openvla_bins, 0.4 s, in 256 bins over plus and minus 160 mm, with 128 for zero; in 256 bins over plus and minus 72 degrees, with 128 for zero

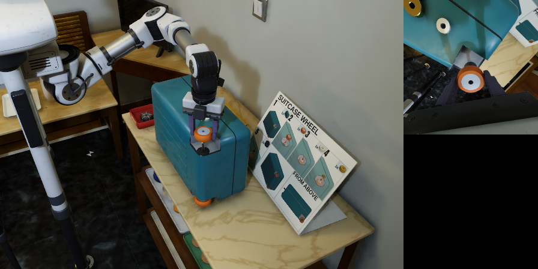R 6 -5 1126, 0 79 62, 95 19 -24, 57. Base. Camera 1006, 0 -78 -62

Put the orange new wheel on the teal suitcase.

128 132 131 128 128 128 109 128 128 128
